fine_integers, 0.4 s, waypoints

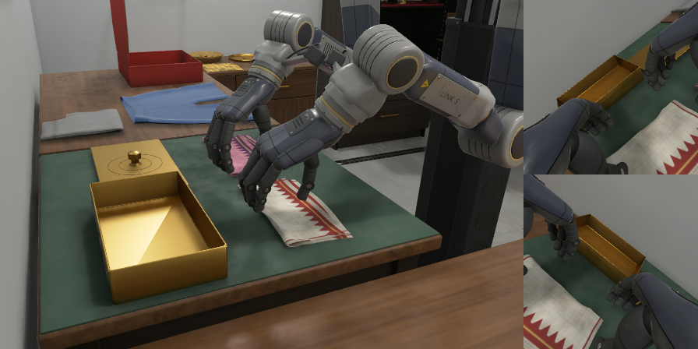R 469 2 53, 1 15 -99, 99 10 3, 54, tips 14 12 124, 21 81 126, 4 81 126, -13 82 122, -28 84 109. L 484 139 56, -2 -16 -99, -95 30 -3, 55, tips 15 -12 124, 21 -82 125, 4 -81 125, -13 -82 121, -28 -84 109. Base. Camera 804 659 359, -45 -80 -41, -88 48 1
46853,199,5346,-20414,-22601,-1791,5401,1441,1233,12425,2133,8145,12558,410,8122,12568,-1264,8208,12162,-2776,8405,10949,48432,13941,5637,17823,-24446,1862,5464,1462,-1182,12421,2108,-8156,12515,378,-8137,12540,-1279,-8248,12144,-2804,-8393,10945,0,0,0

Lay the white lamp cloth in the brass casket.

46810,3620,2287,-20353,-22565,-1935,5415,1450,1209,12425,2127,8120,12559,414,8138,12570,-1261,8241,12163,-2758,8386,10950,48453,16640,2377,17761,-24458,1781,5480,1476,-1229,12419,2105,-8211,12515,381,-8115,12541,-1276,-8273,12145,-2792,-8391,10947,3,-7,0
